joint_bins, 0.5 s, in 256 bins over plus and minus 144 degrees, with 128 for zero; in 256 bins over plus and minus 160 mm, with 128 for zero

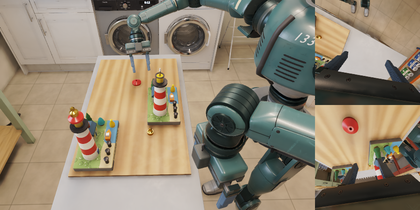R joints 61 73 -77 77 126 -74 -95, 439 -393 981, 3 63 -78, -100 6 2, 57. L joints 124 53 -117 111 -71 84 -128, 420 240 1149, 0 0 -100, 0 100 0, 110. Torso joints 504. Base. Camera 582 422 1595, -18 -67 -72, -96 27 -1

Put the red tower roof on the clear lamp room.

126 115 128 98 128 118 108 144 128 128 128 128 128 128 128 255 128 128 128 128
